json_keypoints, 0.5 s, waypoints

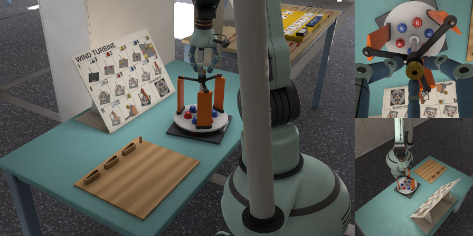R 270 -253 228, 0 0 -100, 68 73 0, 34, tips 0 -25 147, 22 13 146, -22 13 146. Base. Camera -242 794 713, 44 -75 -50, -86 -50 0
{"arm": {"points": [269.6, -253.0, 348.0, 251.3, -272.8, 228.0, 288.2, -233.1, 228.1], "thumb": [0.0, -25.2, 146.7], "index": [21.7, 12.5, 146.4], "middle": [-21.7, 12.6, 146.5]}, "base": [0.0, 0.0, 0.000]}

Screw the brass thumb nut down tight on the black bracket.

{"arm": {"points": [269.8, -253.2, 347.9, 277.9, -278.8, 227.9, 261.5, -227.1, 228.0], "thumb": [0.0, -25.1, 146.8], "index": [21.3, 11.9, 146.3], "middle": [-21.6, 12.6, 146.4]}}
